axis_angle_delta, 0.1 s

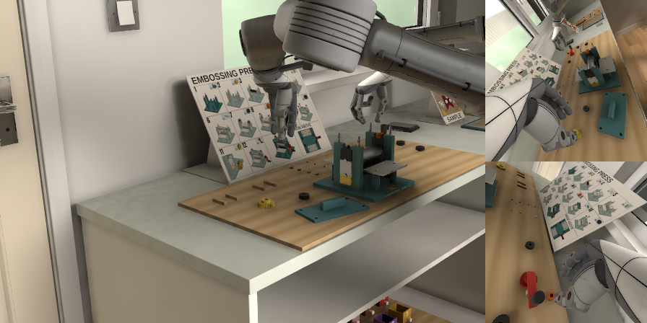R 780 -340 843, -1 0 -100, 64 76 -1, 29, tips 15 28 135, 26 74 135, 7 74 136, -11 44 71. L 568 282 957, 0 0 -100, -50 87 0, 29, tips 15 -28 134, 25 -74 135, 7 -74 135, -12 -75 131. Base. Camera -283 1229 1281, 69 -67 -29, -70 -71 -3

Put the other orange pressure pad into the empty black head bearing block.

right position: 1.1 -1.3 -2.5; rotation: 0.05 -0.17 -0.98 2.5; thumb: 0.0 0.0 0.0; index: 0.0 0.0 0.0; middle: 0.0 0.0 0.0; ring: 0.0 0.0 0.0
left position: 0.0 0.0 0.0; rotation: -0.89 0.40 -0.23 0.1; thumb: 0.0 -0.1 0.0; index: 0.0 -0.1 0.0; middle: 0.0 -0.1 0.0; ring: 0.0 0.0 0.0
base: 0.0 0.0 0.0
